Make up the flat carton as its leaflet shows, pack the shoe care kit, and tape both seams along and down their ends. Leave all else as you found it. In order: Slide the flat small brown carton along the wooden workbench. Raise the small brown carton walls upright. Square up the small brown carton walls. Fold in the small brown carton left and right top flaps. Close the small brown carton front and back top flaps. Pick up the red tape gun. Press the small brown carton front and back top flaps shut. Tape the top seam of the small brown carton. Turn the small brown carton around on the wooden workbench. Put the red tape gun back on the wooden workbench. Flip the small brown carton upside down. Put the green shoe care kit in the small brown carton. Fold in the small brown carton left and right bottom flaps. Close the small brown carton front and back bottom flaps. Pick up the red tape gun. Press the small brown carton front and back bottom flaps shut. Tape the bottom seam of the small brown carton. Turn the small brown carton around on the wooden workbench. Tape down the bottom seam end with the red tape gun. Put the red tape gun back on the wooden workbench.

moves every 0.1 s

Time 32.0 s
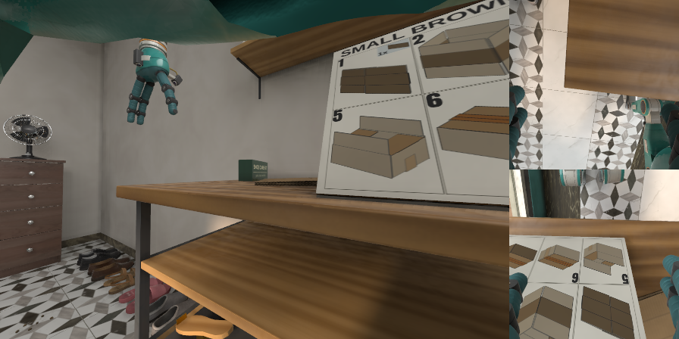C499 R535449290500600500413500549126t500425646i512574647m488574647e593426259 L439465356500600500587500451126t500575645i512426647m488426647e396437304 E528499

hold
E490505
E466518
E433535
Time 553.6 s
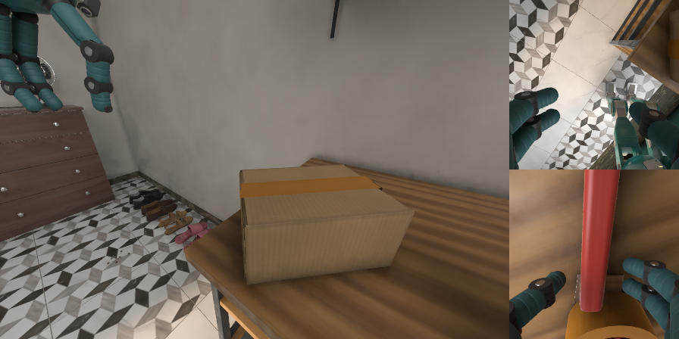C524 R676559269504599509443495582055t500464646i512536647m488535647e636467209 L443503308499600500599501485068t500543646i512458646m488459647e380448268 E508524

R499468500e499481492
R499461500
R500461501
R500463501
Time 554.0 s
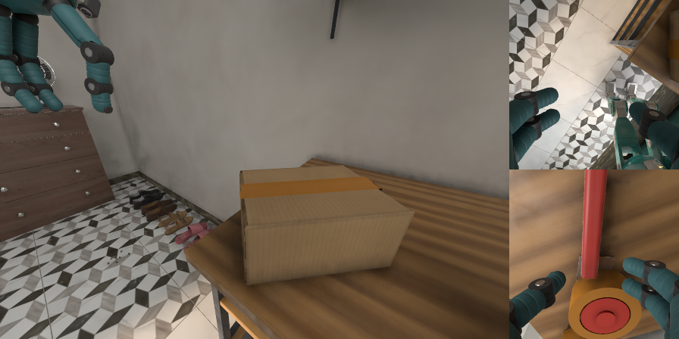C524 R676544270504599510443495582055t500464646i512536647m488535647e635459205 L443503308499600500599501485068t500543646i512458646m488459647e380448268 E508524

R500465500
R500478500
hold
hold
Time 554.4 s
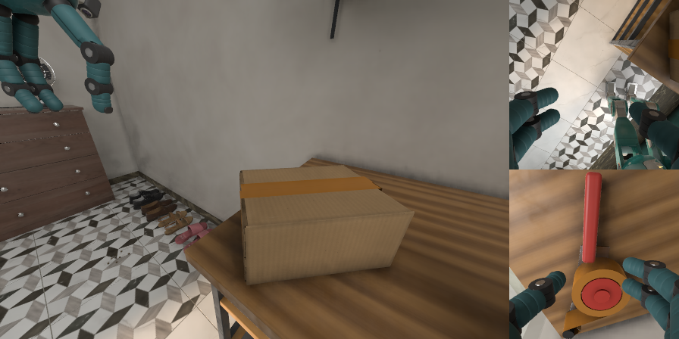C524 R676534270504599510443495582055t500464646i512536647m488535647e635456203 L443503308499600500599501485068t500543646i512458646m488459647e380448268 E508524

hold
R490485500501502497500t500496500i500504500m500504500 Lt500504500i500496500m500495500
R479471499502503494500t500488500i500512500m500512500 Lt500513500i500488500m500487500
R476465498502504492500t500486500i500514500m500514500 Lt500517500i500480500m500480500
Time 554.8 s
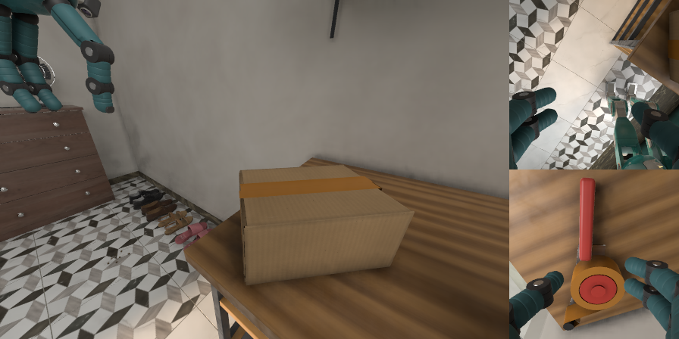C524 R672528270509599511444496583063t500459646i512540647m488540647e634452198 L443503308499600500599501485077t500548646i512454647m488454647e380448268 E508524

R477466499502504492500 Lt500525499i500480500m500478500
R478467499502504493500m500505499 Lt500518500i500482500m500481500
R478468499502504493500 Li500488500m500488500
R475470499502503494500 Lt500505500i500493500
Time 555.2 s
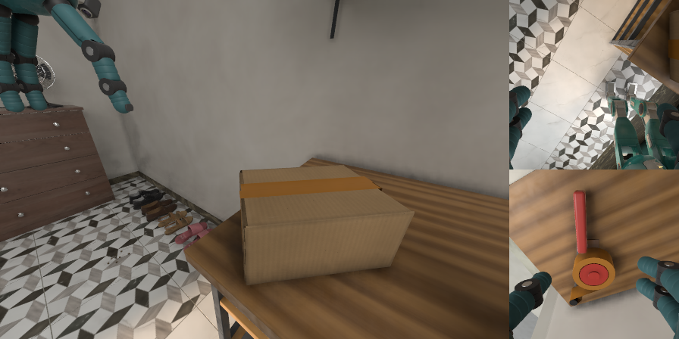C524 R662514269522597513449500586083t500449646i512550647m488549647e632446190 L443503308499600500599501485126t500572646i512429647m488428647e380448268 E508524

R472473500502501496500 Lt500504500
R472474501501500497500 Lt500502500
R473474502501500497500
R472474502502500497500
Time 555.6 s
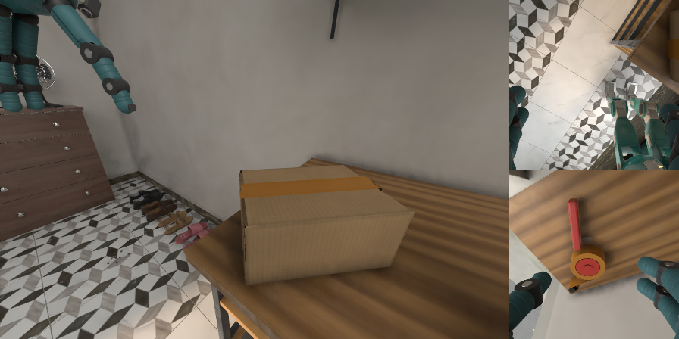C524 R650502270528595515450501587084t500449646i512550647m488550646e631444186 L443503308499600500599501485126t500575646i512427647m488427647e380448268 E508524

R472473501502500497500
R472473501502500497500
R471475502502499498500
R465480501500496500500
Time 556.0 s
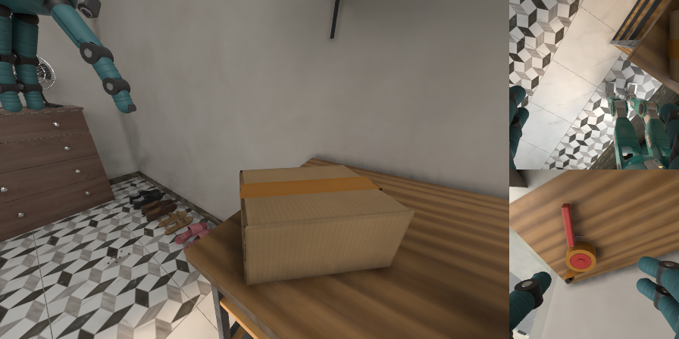C524 R638490270532593519450500586084t500449646i512550647m488550646e630443186 L443503308499600500599501485126t500575646i512427647m488427647e380448268 E508524

R458485501498492502500
R455487501498491502500
R456487501498491503500
R455486500498491503500
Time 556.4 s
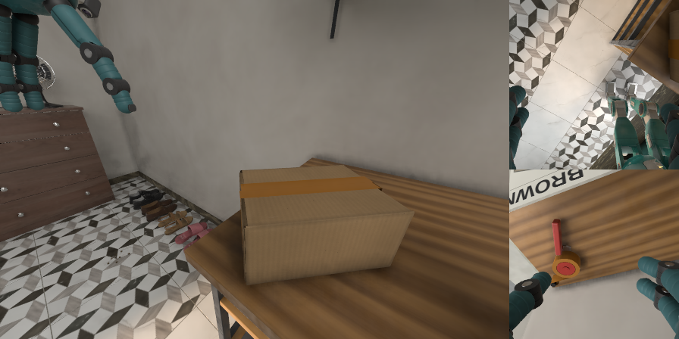C524 R619484271527594520440500580084t500449646i512550647m488550646e631443191 L443503308499600500599501485126t500575646i512427647m488427647e380448268 E508524

R456487499498490503500
R459490498497489503500
R462493497497488503500e499498519
R462494498497488502500
